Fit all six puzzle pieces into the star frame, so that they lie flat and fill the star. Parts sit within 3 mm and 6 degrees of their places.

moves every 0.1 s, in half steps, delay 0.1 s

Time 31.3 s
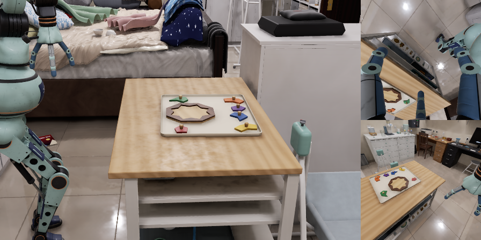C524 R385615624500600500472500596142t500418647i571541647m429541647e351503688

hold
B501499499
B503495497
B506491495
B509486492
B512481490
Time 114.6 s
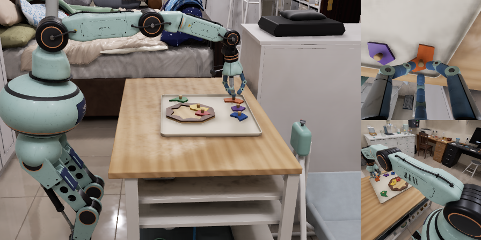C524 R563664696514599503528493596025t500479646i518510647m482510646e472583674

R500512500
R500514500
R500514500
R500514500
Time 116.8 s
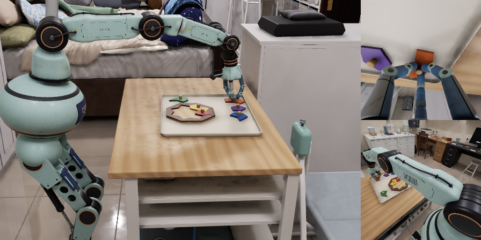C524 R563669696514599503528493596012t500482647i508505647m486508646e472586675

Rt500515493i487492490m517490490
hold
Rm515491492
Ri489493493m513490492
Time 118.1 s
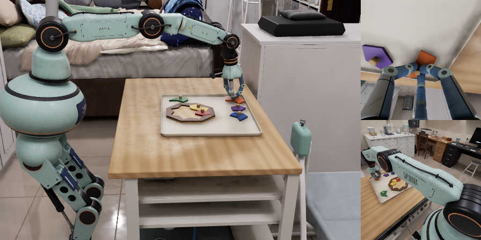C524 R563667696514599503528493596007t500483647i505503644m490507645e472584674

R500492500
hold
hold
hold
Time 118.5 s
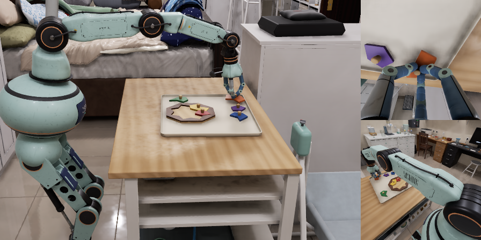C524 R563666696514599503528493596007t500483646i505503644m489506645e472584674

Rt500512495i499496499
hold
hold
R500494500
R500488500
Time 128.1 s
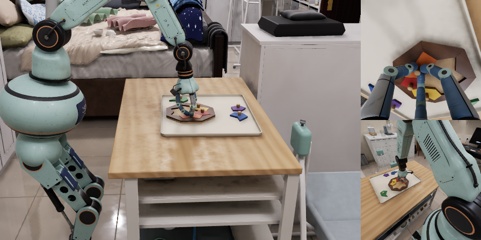C524 R511667644510599498458506591010t500483647i506503645m487508646e455534650

R500500500t500491500i513507501m492504500
Rt500493500i513507501m491504500
Rt500497500i510506501m495503500
Ri508505502m498501501
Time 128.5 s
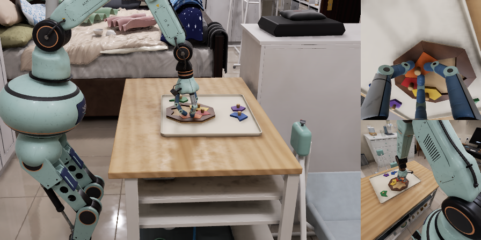C524 R511667644510599498458506591028t500476647i516509645m479512646e455533650

Ri507505502
R500502500i507505502
Ri507505502
Ri507504503
R498502500
R498500500i507504503
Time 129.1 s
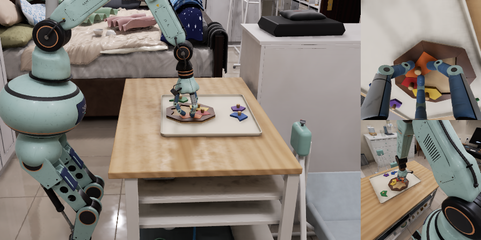C524 R511667644510599498458506591031t500477647i520511645m479512647e455533650

hold
R498500500i506504503
R500498500i505503503
R500496500
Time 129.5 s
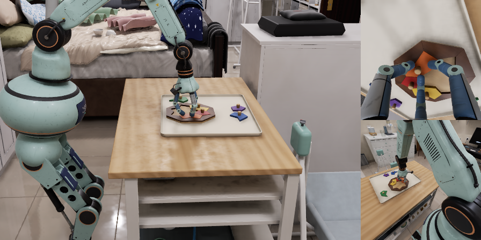C524 R511666644510599498458506591033t500477647i523513647m479512647e454533650

R500494500
R498492500i501501501
R500488500i497498499
R500486500i495497498
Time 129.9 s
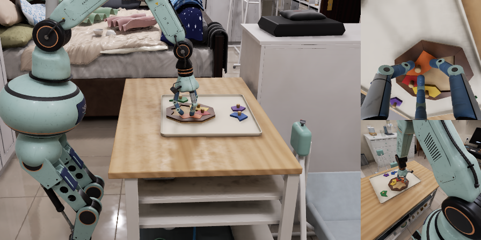C524 R511665645510599498458506591035t500477647i525515649m479512647e453532650

R500486500
R500486500
R500488500i499499499
R500490500
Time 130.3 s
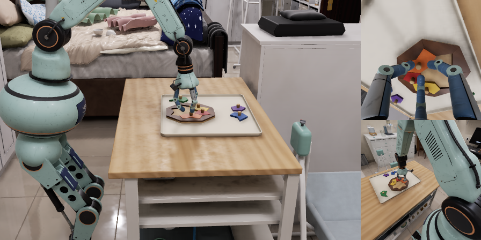C524 R511662644510599498458506591032t500477647i521512647m479512647e452530650

R500492500
hold
hold
hold
R500494500t500502499i498499499m503498499
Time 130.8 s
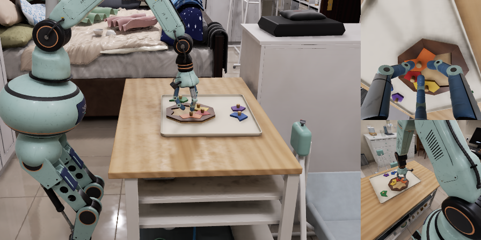C524 R511661644510599498458506591031t500477647i520512647m479512647e451529650

R502490500t500506498i492496497m508495497
R506488500500502500500t500502499i497498499m503498499
R511488501502504500500t500506498i493496497m508496497
R517490502502506500500t500500501i500500501m501500500
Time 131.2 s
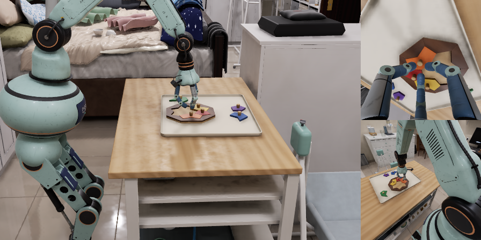C524 R512658645511599499459505591021t500481645i515509645m485509645e451528650

R523492502500508500500t500504499i495497498m506496498
R530492503500512502500t500497502i504502502m495503502
R534494504502514501500i504502502
R538494503502516500500
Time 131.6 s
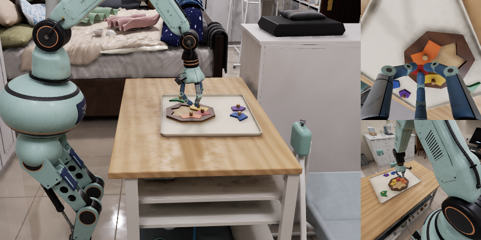C524 R518656645510600499467504594021t500481646i516509645m485509645e453531650

R538496503502518500500
R538498503502520500500
R536498503502520500500
R536498503502520500500
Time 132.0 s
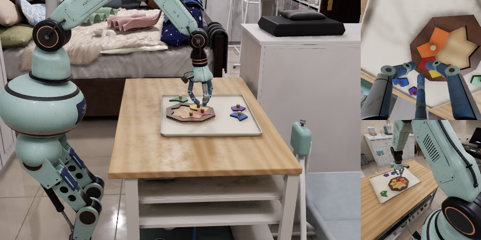C524 R526656646509600499481503598025t500479647i518510646m482511646e456535651

R536498503502520501500
R534498504502520501500
R534498504502520500500
R532500504502520500500
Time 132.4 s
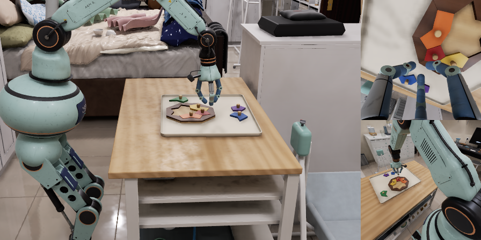C524 R534655647509600499496501600025t500479647i518510646m482511646e459540651

R532502502502518500500
R532502502502518500500
R532500504502518500500
R530500505502518500500
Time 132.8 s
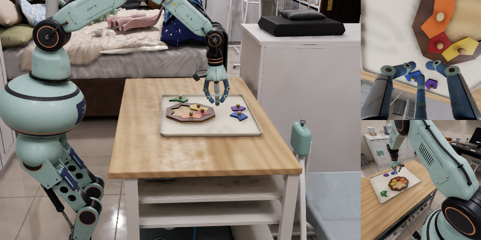C524 R540655647508600499510500599025t500479647i518510646m482511646e463545651

R528502503502518500500
R528502503502516500500
R528502503500514500500
R526502504500514500500
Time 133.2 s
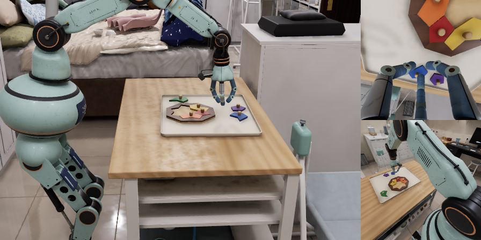C524 R546656648508600499522499597025t500479647i518510646m482511646e466551651

R523504502502514500500
R525502502502514500500
R523504502502512500500
R523504502502510500500
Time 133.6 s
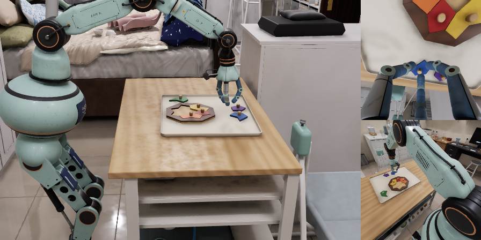C524 R552656649508600500532498595025t500479647i518510646m482511646e468557652

R521504503500510500500
R521502501500510500500
R519502501502510500500
R518504499502508500500
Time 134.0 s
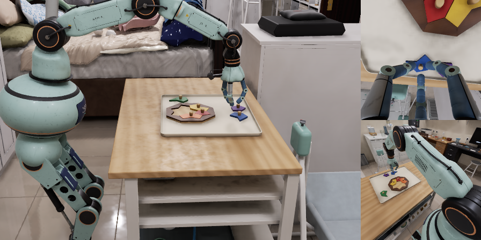C524 R556657649507600500539497592025t500479647i518510646m482511646e470564652

R519504501500506500500
R517506502500506500500
R515506502500506500500
R515506502500506500500
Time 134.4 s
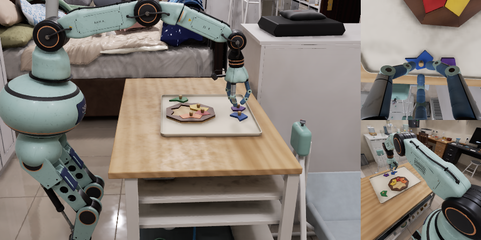C524 R560658649507600500543497590025t500479647i518510646m482511646e472571652

R513506501502506500500
R513508501
R510510499500504500500
R506512500
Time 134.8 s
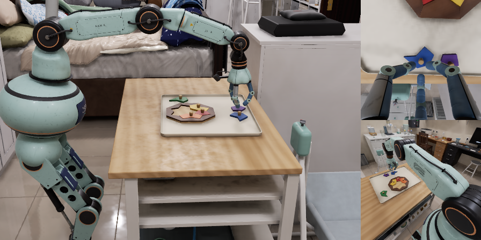C524 R562660649507600500547497588025t500479647i518510646m482511646e473578652

R504514501500502500500
R502516500
R500514500
R500506500
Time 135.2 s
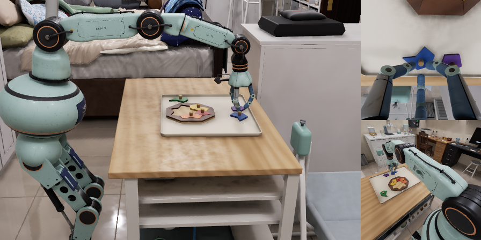C524 R563663650507600500547497588025t500479647i518510646m482511646e474581652

R500502500
hold
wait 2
R500504500
R500506500
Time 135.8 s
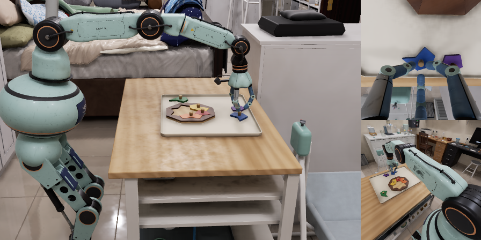C524 R563663650507600500547497588025t500479647i518510646m482511646e474581652

R500510500
R500512500
R500514500
R500512502
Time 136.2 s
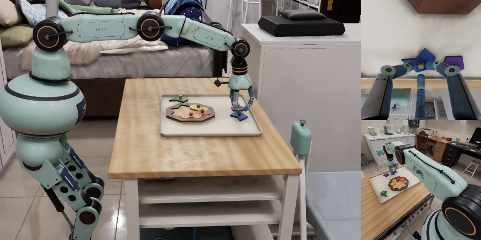C524 R563666650507600500547497588025t500479647i518510646m482511646e474583652

R500512502
R500512500
R500512498
R500508500
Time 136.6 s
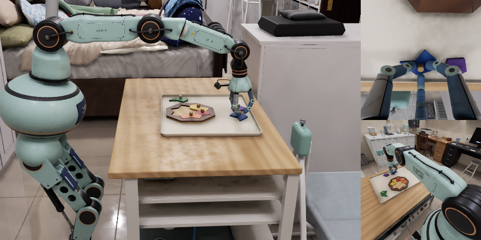C524 R563668650507600500547497588025t500479647i518510646m482511646e474585652

R500504500
R500502500
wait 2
Rt500505500i496498500m503498500
hold
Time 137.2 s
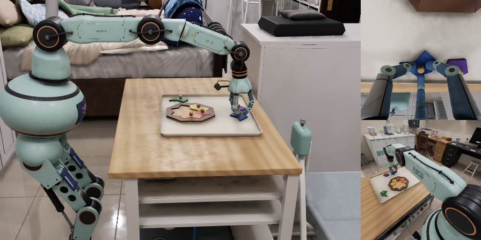C524 R563669650507600500547497588024t500480647i518510647m482511646e474586652

Rt500505500i496498500m504498500
Rt500504500i496498500m504498500
Ri497498500m504498500
Rt500503499i497498499m503498499
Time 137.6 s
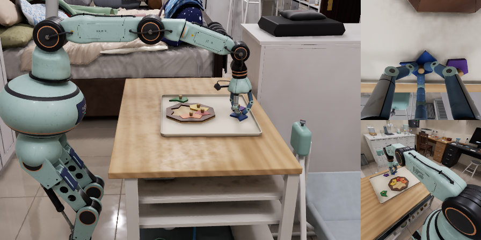C524 R563669650507600500547497588014t500486647i513508647m487508646e474585652

Rt500507497i491494495m508495496
Rt500512494i486492491m512493492
Rt500508496i489494494m509495495
Ri490494494m507496495
